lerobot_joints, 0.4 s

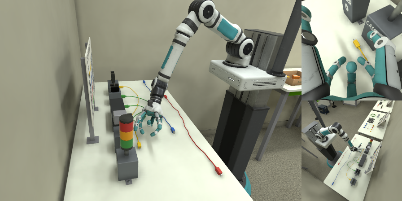R joints -10 54 103 107 35 -5, 651 245 47, 37 62 -69, 21 -78 -59, 94, tips 0 -119 127, 69 -23 150, 14 20 146, 12 -17 93, -23 -8 147. Torso joints 795. Base. Camera 838 958 597, -23 -86 -46, -97 24 5
{"j1.pos": -10.0, "j2.pos": 53.9, "j3.pos": 102.9, "j4.pos": 106.9, "j5.pos": 34.8, "j6.pos": -4.6, "grip.pos": 59, "thumb_x.pos": 0.0, "thumb_y.pos": -119.1, "thumb_z.pos": 127.1, "index_x.pos": 69.3, "index_y.pos": -22.8, "index_z.pos": 149.9, "middle_x.pos": 14.4, "middle_y.pos": 19.9, "middle_z.pos": 146.2, "ring_x.pos": 12.1, "ring_y.pos": -17.1, "ring_z.pos": 93.0, "little_x.pos": -23.3, "little_y.pos": -7.6, "little_z.pos": 146.7, "t1.pos": 794.9, "forward.pos": 0.0, "left.pos": 0.0, "turn_left.pos": 0.0}

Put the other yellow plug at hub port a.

{"j1.pos": -10.2, "j2.pos": 54.4, "j3.pos": 101.9, "j4.pos": 106.3, "j5.pos": 34.5, "j6.pos": -3.7, "grip.pos": 59, "thumb_x.pos": 0.0, "thumb_y.pos": -118.1, "thumb_z.pos": 127.4, "index_x.pos": 47.1, "index_y.pos": -15.8, "index_z.pos": 151.0, "middle_x.pos": 14.5, "middle_y.pos": 20.0, "middle_z.pos": 146.2, "ring_x.pos": 11.8, "ring_y.pos": -16.6, "ring_z.pos": 93.5, "little_x.pos": -23.4, "little_y.pos": -7.7, "little_z.pos": 146.7, "t1.pos": 794.9, "forward.pos": 0.2, "left.pos": 0.1, "turn_left.pos": 0.0}
